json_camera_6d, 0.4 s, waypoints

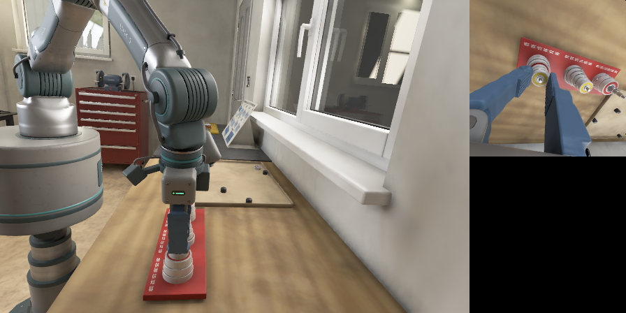R -99 138 460, -11 90 42, -12 -43 90, 28. Base. Camera 1156, 9 -96 -27
{"arm": {"position": [-0.099, 0.138, 0.460], "rotation": [-0.988, -0.046, -0.150, -0.116, -0.428, 0.896], "gripper": 0.028}, "base": [0.000, 0.000, 0.000]}

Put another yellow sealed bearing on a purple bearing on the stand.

{"arm": {"position": [-0.099, 0.138, 0.460], "rotation": [-0.988, -0.044, -0.149, -0.116, -0.425, 0.898], "gripper": 0.046}, "base": [0.000, -0.001, 0.000]}
